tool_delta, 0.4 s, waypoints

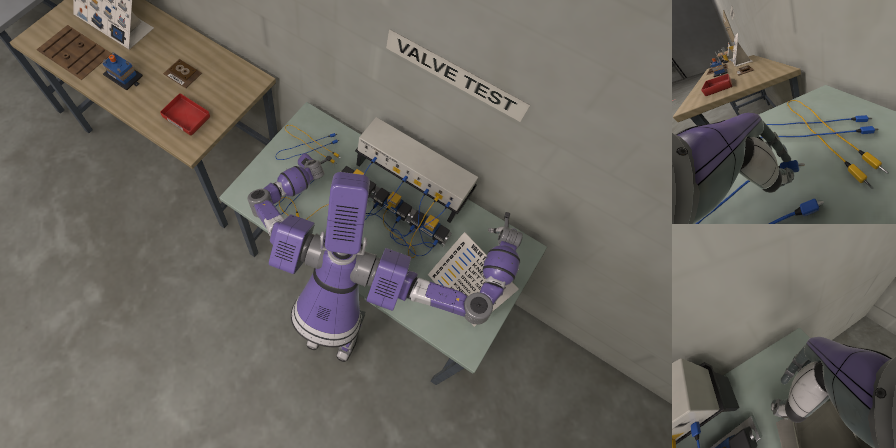R 682 1873 815, -41 79 47, 90 42 7, 14, tips 15 27 124, 15 68 125, 7 43 74, -10 40 66. L -64 2122 1258, 24 94 24, 71 0 -70, 1, tips 15 -36 123, 19 -59 125, 7 -45 63, -10 -43 56. Base. Camera 2198, 2 91 41, 100 -2 0

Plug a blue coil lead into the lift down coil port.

Rt500500500i500500500m500500500r500500499 L506505485498500498499t506481493i500518492m500500500r500500500 B500500500
